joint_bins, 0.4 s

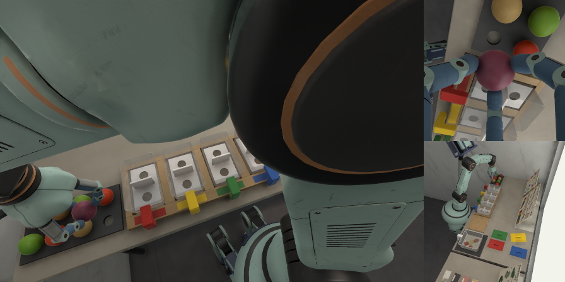R joints -57 10 99 -10 65 80, 250 371 121, 0 0 -100, 94 -33 0, 38, tips 0 -27 147, 24 14 146, -23 14 147. Torso joints 180. Base. Head -29 57. Camera 39 177 528, 47 -26 -84, -48 -88 0

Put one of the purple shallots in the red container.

133 125 132 129 127 119 41 128 128 128 128 128 128 128 128 128 128 128 128 128 128 128
